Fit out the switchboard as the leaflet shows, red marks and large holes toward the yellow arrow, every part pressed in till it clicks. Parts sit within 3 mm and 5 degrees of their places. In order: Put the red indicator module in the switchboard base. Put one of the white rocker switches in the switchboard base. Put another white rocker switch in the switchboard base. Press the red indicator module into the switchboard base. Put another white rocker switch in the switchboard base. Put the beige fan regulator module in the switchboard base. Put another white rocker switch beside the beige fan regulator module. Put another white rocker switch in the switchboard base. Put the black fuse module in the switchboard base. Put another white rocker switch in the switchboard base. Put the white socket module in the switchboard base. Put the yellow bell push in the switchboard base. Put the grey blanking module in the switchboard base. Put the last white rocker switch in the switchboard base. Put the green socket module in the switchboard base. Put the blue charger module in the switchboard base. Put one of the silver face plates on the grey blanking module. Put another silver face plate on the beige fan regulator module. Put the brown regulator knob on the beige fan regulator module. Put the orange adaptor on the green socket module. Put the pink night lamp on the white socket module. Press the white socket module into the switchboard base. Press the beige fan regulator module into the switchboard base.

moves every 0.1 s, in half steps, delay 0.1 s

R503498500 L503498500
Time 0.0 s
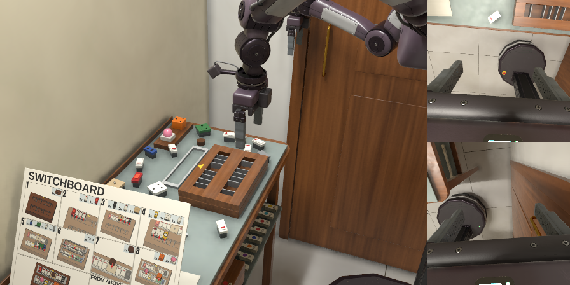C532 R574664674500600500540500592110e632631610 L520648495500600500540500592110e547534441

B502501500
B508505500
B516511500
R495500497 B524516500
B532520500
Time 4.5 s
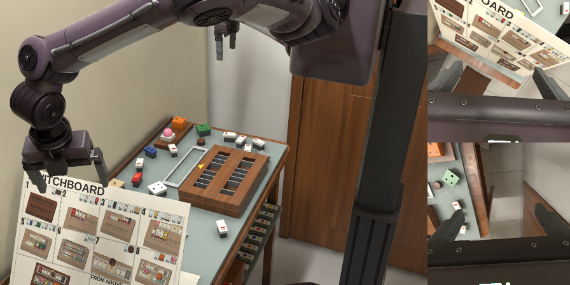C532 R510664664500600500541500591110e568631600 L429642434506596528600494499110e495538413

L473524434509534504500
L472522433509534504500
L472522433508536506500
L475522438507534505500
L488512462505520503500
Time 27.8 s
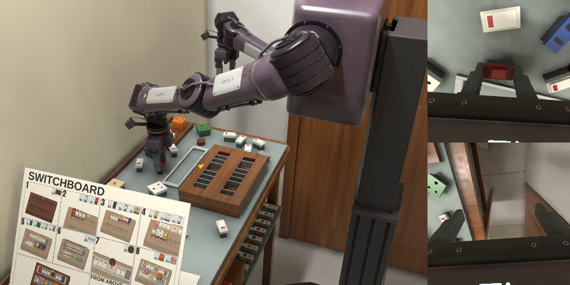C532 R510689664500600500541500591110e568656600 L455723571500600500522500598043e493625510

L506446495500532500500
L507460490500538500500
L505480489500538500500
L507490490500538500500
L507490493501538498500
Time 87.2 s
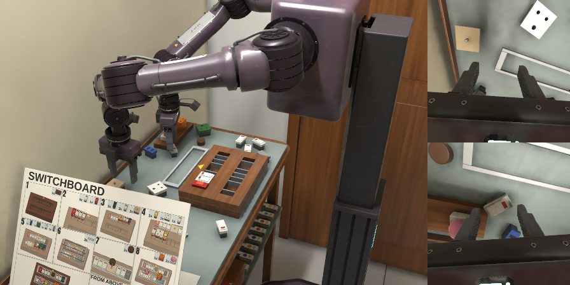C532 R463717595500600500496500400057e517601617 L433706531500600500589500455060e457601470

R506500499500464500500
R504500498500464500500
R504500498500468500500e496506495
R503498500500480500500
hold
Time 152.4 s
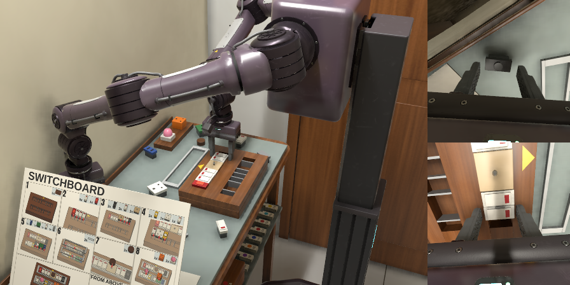C532 R504714571500600500408500540053e533610630 L410716510500600500585500552056e459609467

R502474501500502500500
R518466513500508500500
R536466528500514500500
R554474548500522500500
R566484559500528500500
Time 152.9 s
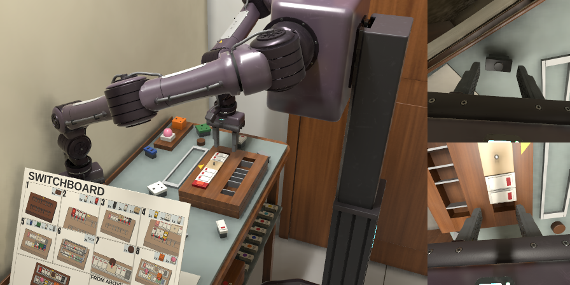C532 R510707577500600500413500549053e541606637 L410716510500600500585500552056e459609467

R572492564500532500500e592480546
R575498564500532500500
R573500560500532500500
R571500558500532500500
R573500560500532500500
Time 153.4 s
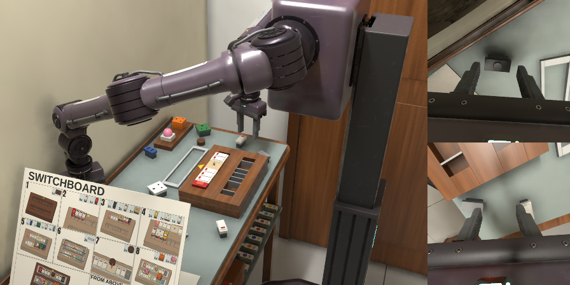C532 R530706594500600500432500573053e570601646 L410716510500600500585500552056e459609467

R570500557500530500500
R543500536500518500500
R515500510
hold
hold
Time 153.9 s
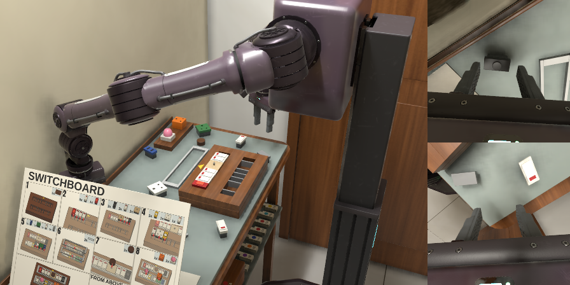C532 R539706602500600500443500582053e586598647 L410716510500600500585500552056e459609468

hold
hold
R504498498 L504496498500500500500
R502498497
hold
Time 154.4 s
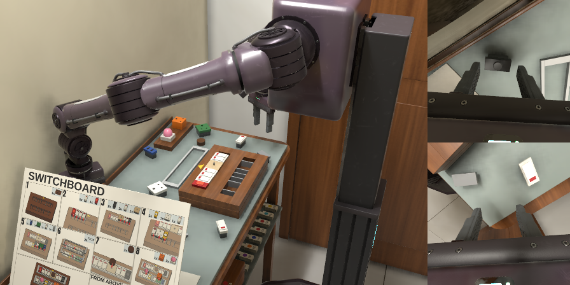C532 R539706602500600500443500582053e586598647 L410716510500600500585500552056e459609468

hold
hold
hold
L501506498
L503516500500502500500
L503518500500504500500
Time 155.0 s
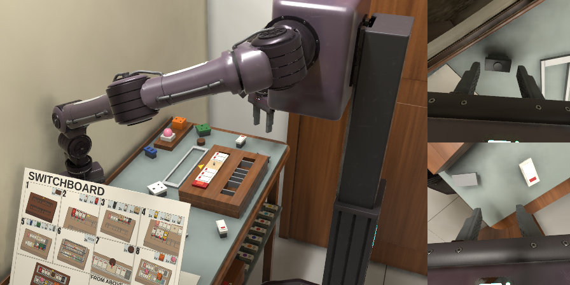C532 R539706602500600500443500582053e586598647 L410717510500600500585500552056e459610469

L503516500
L503516500500502500500
L502516497
L502508497
hold
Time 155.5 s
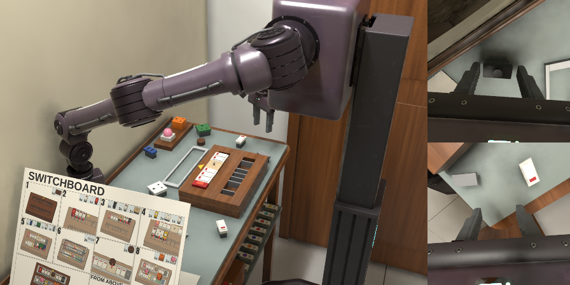C532 R539706602500600500443500582053e586598647 L410722510501600500587500550056e460613472

hold
L501498498500500500460
L503498500500500500460
L504498498500500500460
hold
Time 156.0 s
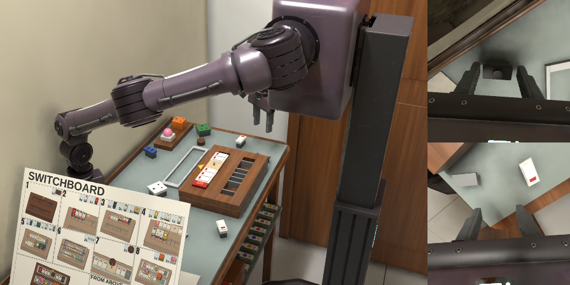C532 R539706602500600500443500582053e586598647 L410722510501600500587500550054e460613472

L502498497500500500460
L503498500500500500490
L503498500500500500490
L502498497502500501490
L502498497
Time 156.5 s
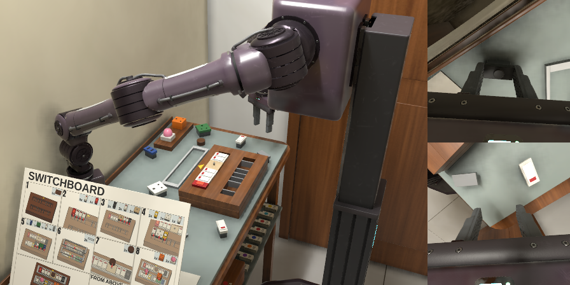C532 R539706602500600500443500582053e586598647 L410722510500600500587500550043e460613471

hold
hold
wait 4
L506498499
hold
hold
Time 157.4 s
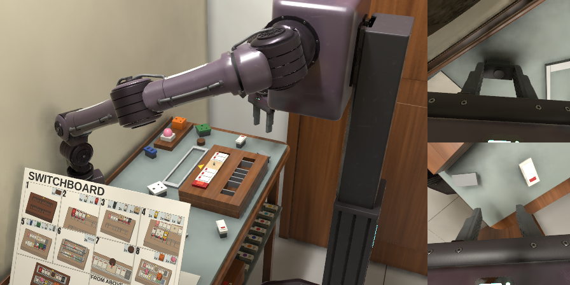C532 R539706602500600500443500582053e586598647 L410722510500600500587500550043e460613471

L501498498
hold
L504496498
L510478500
L518456506500502500500
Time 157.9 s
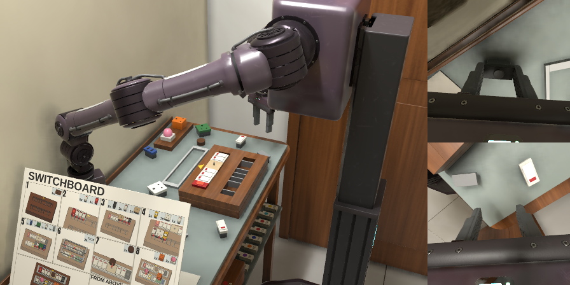C532 R539706602500600500443500582053e586598647 L411720511500600500587500550043e460612469

L537448517500508500500
L556448528498516499500
L565446537498520499500
L568448539500520500500
L573464545501522498500e494480501
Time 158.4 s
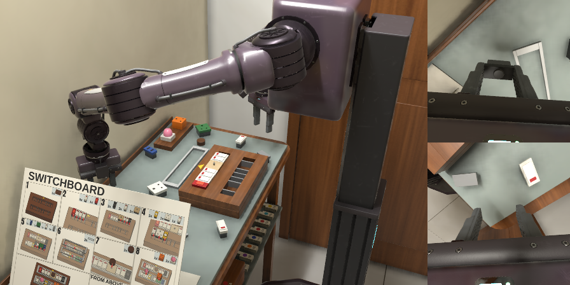C532 R539706602500600500443500582053e586598647 L425706519500600500593500537043e458604461

Re492500501 L576480549501524498500
L578492553498524499500
L576496555500524500500
L578498556500524500500
L579498554500524500500
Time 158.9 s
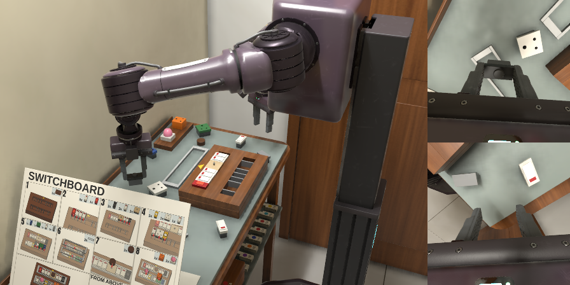C532 R539706602500600500443500582053e586598647 L445704534500600500599500515043e457604467

L579498554501524498500
L578498553501524498500e503504554
L578500553500524500500
L578500553500524500500
L579500554500524500500
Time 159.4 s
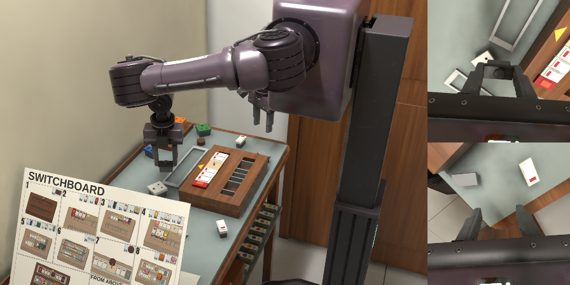C532 R539706602500600500443500582053e585598647 L467704549500600499600500492043e459606482

L578496556500524500500
L578494556501524498500
L576494555501524498500
L575496554502524501500e529500573
L576498555502522501500
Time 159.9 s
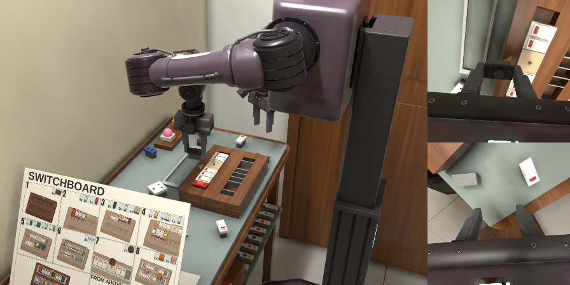C532 R539706602500600500443500582053e585598647 L488703565500600499595499469043e465608500

L579502551500516500500
L579508547500510500500
L565510537502506501500
L545512523
L521508508
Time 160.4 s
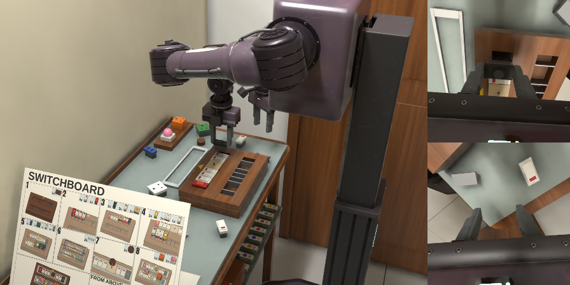C532 R539706602500600500443500582053e585598647 L506705577500600500592500461043e475611515

L507502500501502498500
hold
hold
hold
L501500496
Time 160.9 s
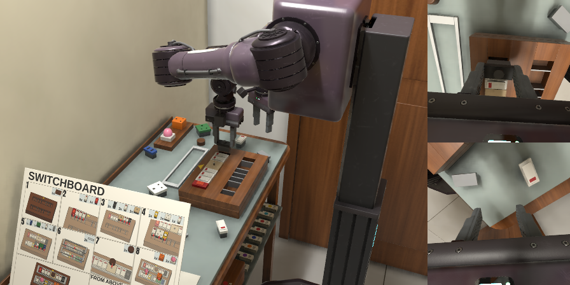C532 R539706602500600500443500582053e585598647 L507706577501600500592500460043e475611515

L499504494500498500500
L497508493
L497508493
L499508494
L500510497
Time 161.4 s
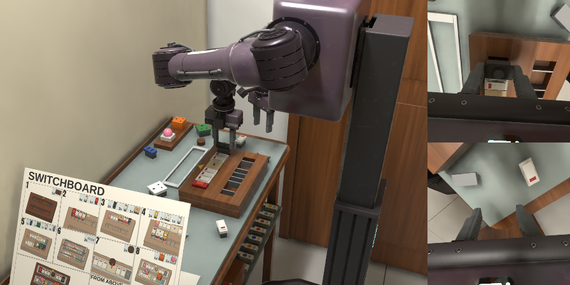C532 R539706602500600500443500582053e585598647 L506708576501600500592499461043e475613515

hold
hold
L502498497
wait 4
L501500498
L503502500500500503500
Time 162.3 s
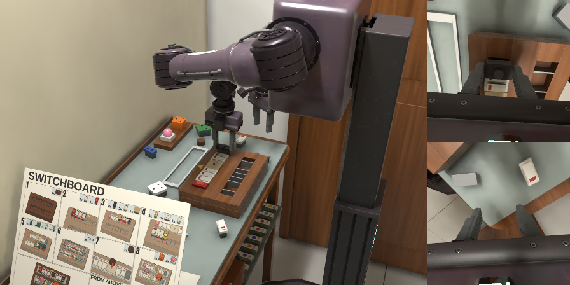C532 R539706602500600500443500582053e585598647 L506709576501600500592499461043e476613515

L503504500
L501506498
L500508497
L500508497
hold
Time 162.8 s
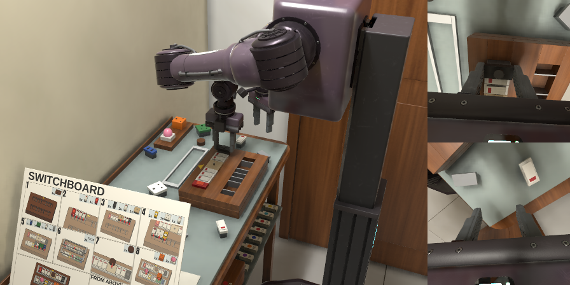C532 R539706602500600500443500582053e585598647 L506711577499600500592501461043e477614515

hold
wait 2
L500506497
L500512497498500499500
L501514496
L501512496
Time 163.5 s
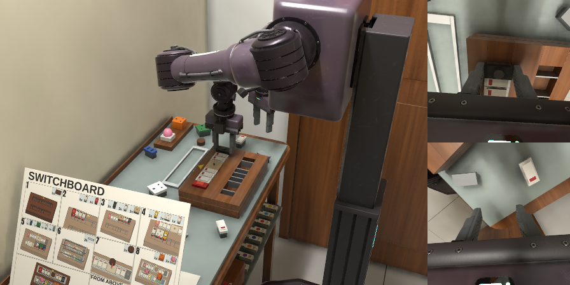C532 R539706602500600500443500582053e585598647 L506713577500600499592500461043e477615516

L501510496
L501512496
L501514496
L501516496
L502516494
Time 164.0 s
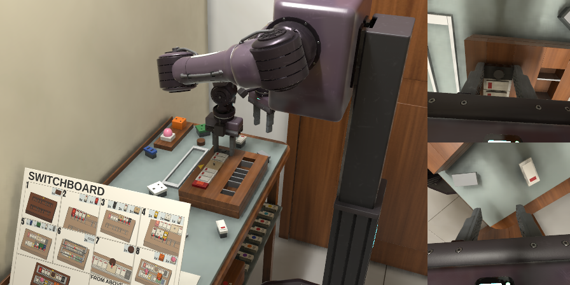C532 R539706602500600500443500582053e585598647 L506715577500600499592500461043e478616516

L502518494
hold
hold
hold
L501514496501500498500
L501510496
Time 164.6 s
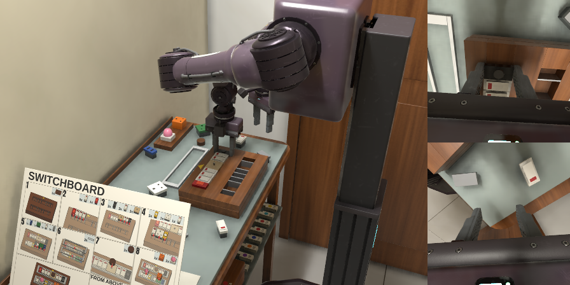C532 R539706602500600500443500582053e585598647 L506715577500600500592500461043e478616516

L501506496
L499502494
L501500496
L501498496
L501496496
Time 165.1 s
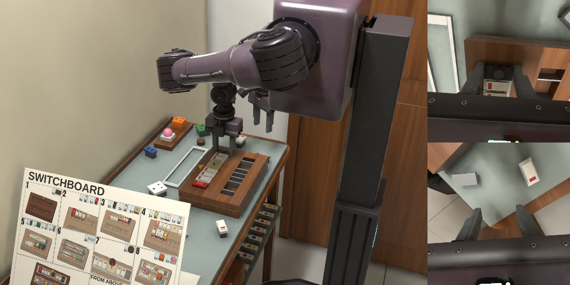C532 R539706602500600500443500582053e585598647 L506715577500600500592500461043e477616515

L501494496
hold
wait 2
L501496496499500502514
L501498496499500502510
hold
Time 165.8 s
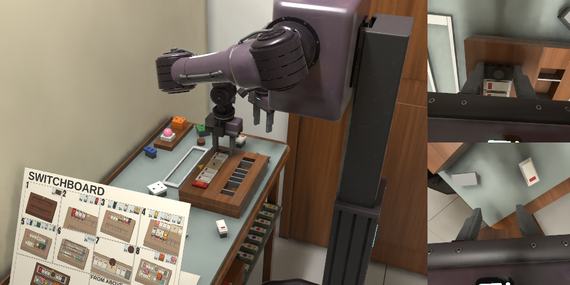C532 R539706602500600500443500582053e585598647 L506715577500600500592500461043e477616515

hold
hold
L501496498
L501484498e499486504
L502472497500502500500
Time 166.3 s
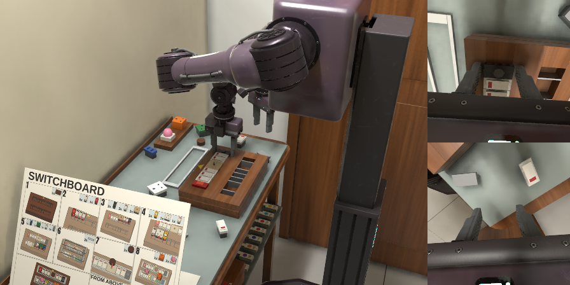C532 R539706602500600500443500582053e585598647 L506714576500600500592500461053e477615515

L503466482500506500500
L505466462500512500500
L507470436500520500500
L504478415500528500505e457472450
L500488404500532500500
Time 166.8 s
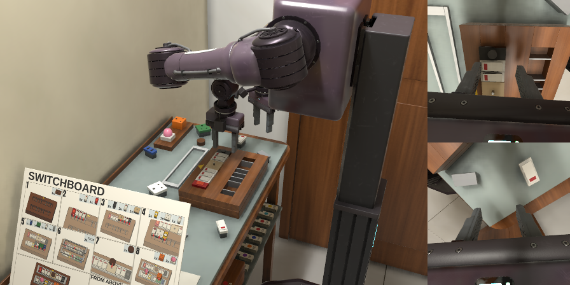C532 R539706602500600500443500582053e585598647 L507706566500600500587500450053e469609507

L495496403500534500503e461478440
L495504403500534500500
L495508403498534499503
L495508403498534499500
L495506403500532500500e480482432
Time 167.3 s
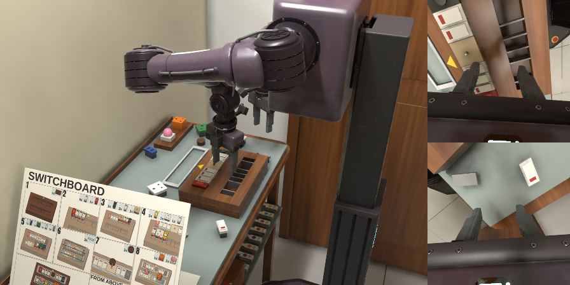C532 R539706602500600500443500582053e585598647 L506706540500600500566500425057e460605489

L494506402500532500500
L491506403500534500500
L493510404500532500505
L494512405500530500500e498496407
L498524407500526500497e511522385
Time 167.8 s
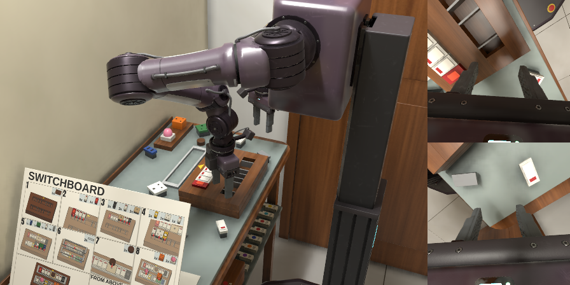C532 R539706602500600500443500582053e585597647 L503708514500600500540500408063e457601467

L500534414500522500500e526540374
L502534432500516500500e532536397
L501526457500510500500e526526433
L500514480500506500500
hold
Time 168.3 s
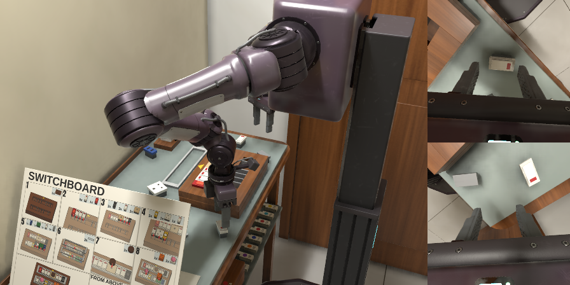C532 R539706602500600500443500582053e585598647 L503716497500600500525500403060e463609444

hold
hold
hold
hold
L502506497e505508496
